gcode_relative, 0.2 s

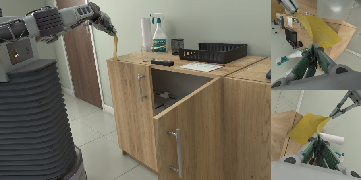R 519 364 986, 31 74 -60, 46 44 77, 2. L 495 541 981, 59 -38 -71, -73 11 -67, 2. Camera 850 -1162 1091, -13 94 -31, 99 11 -11

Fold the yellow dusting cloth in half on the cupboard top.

T1 G91 G1 X15.8 Y2.0 Z-23.2 A0.2 B-1.9 C-0.1 S0.0
T2 G91 G1 X15.2 Y2.2 Z-23.5 A0.3 B-2.7 C0.0 S4.8
